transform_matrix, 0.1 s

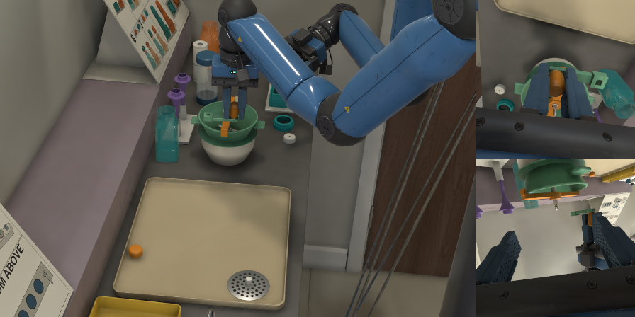R 343 -347 180, 70 63 -34, -67 74 0, 94. L 425 -165 180, 0 0 -100, 100 2 0, 20. Base. Camera 350 1219 1034, 4 -82 -58, -100 -6 3
right matrix: -0.252 -0.673 0.696 0.343 -0.233 0.740 0.631 -0.347 -0.939 -0.003 -0.343 0.180; gripper: 0.094
left matrix: -0.025 1.000 0.004 0.425 1.000 0.025 0.002 -0.165 0.002 0.004 -1.000 0.180; gripper: 0.020
base: 0.000 0.000 0.000

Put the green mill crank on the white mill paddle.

left matrix: -0.090 0.996 0.003 0.412 0.996 0.090 0.003 -0.193 0.003 0.003 -1.000 0.184; gripper: 0.000
